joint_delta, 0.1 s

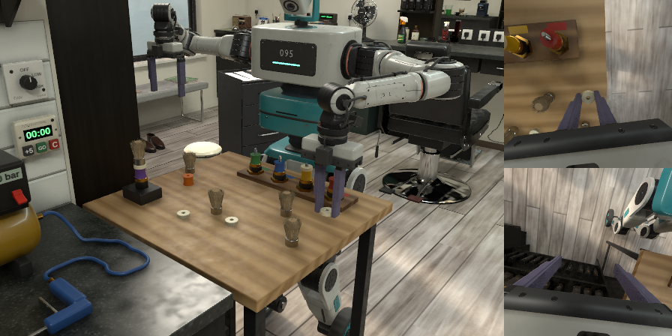R joints 112 100 -82 129 -74 115 -148, 256 -422 180, 0 0 -100, 0 100 0, 128. L joints 93 58 -96 90 92 -87 32, 496 352 51, 0 0 -100, 0 100 0, 31. Torso joints 354. Base. Camera 1379 803 542, -74 -56 -37, -61 80 0

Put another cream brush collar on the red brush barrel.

L538501525505521441505469
